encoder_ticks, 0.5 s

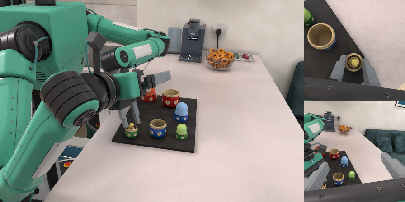R joints 17 43 33 112 -65 88 -52, 484 -406 1130, 44 89 -14, 87 -38 31, 110. L joints 80 -7 -89 103 -125 81 63, 423 -253 915, 32 -36 -88, -74 -67 1, 34. Torso joints 579. Camera 561 -927 1336, -10 89 -45, 99 12 2
2242,2532,2421,3321,1310,3054,1451,110,2960,1964,1039,3218,629,2968,2769,34,579

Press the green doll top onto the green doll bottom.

2243,2532,2420,3321,1310,3053,1451,110,2981,1975,1067,3200,659,2976,2743,56,579
